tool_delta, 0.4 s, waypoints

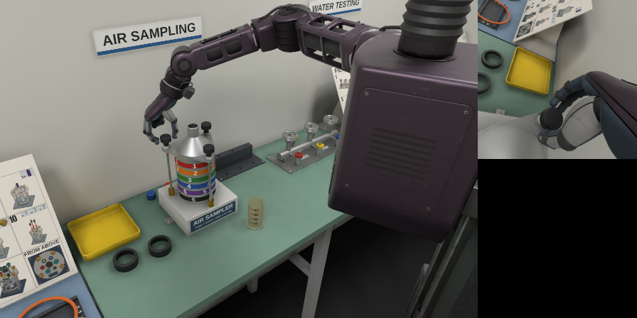R -186 459 814, 17 98 4, -96 18 -21, 33, tips 13 16 105, 20 62 105, 5 62 106, -8 34 52, -19 34 47. Base. Camera 1487, 1 54 84, 100 -1 0

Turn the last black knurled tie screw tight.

R501500501500484411489t500506500i500495500m501494500r500500503l501499504 B500500500
